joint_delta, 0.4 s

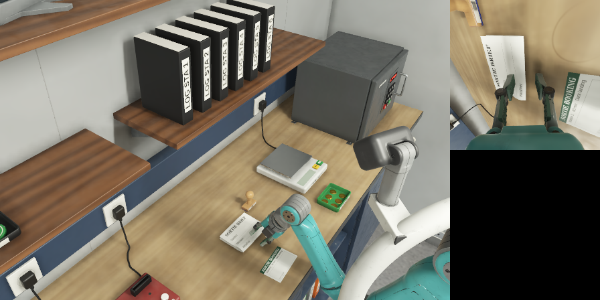R joints -43 17 125 1 -112 89, 708 387 928, 35 36 -87, -61 -61 -50, 40. Camera -235 647 2029, 79 -12 -60, -14 -99 1

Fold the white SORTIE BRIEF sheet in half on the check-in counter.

R500495508500496500500
